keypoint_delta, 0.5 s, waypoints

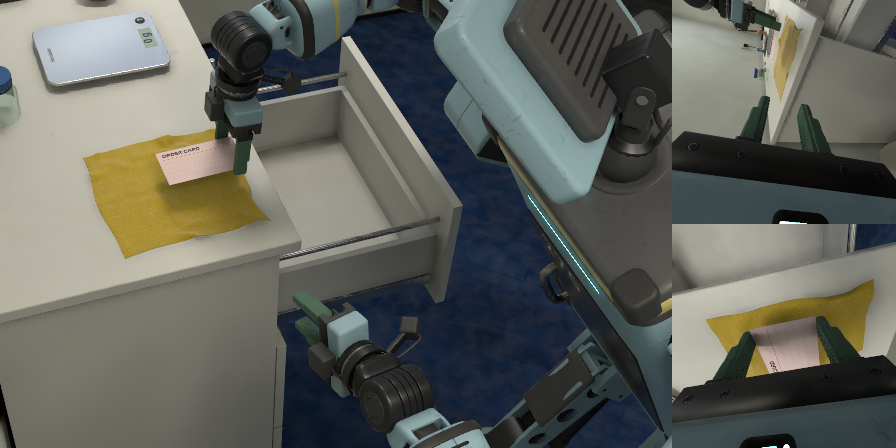R -91 1190 1337, -8 100 -3, 40 1 -92, 75. L 32 1165 985, -55 21 81, 12 98 -17, 36. Camera 2064, 5 71 70, 100 -6 0

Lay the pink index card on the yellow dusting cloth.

R499506448501500495499499504 L500500500500500501500500501
